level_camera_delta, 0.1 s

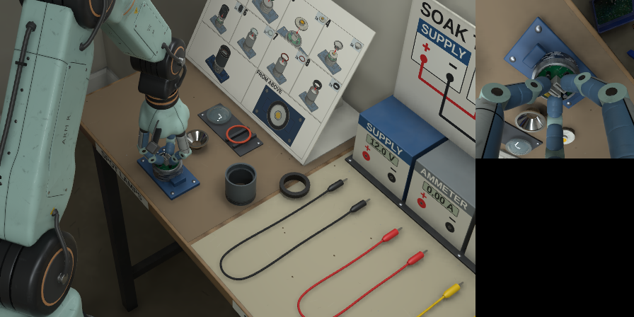R -130 1118 1038, 0 100 0, -78 0 62, 13, tips 0 -13 145, 14 7 146, -13 8 146. Base. Camera 1169, 0 73 68, 100 0 0

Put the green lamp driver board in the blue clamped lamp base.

R499502500500500500487t500505498i487496494m512498494 B500500500
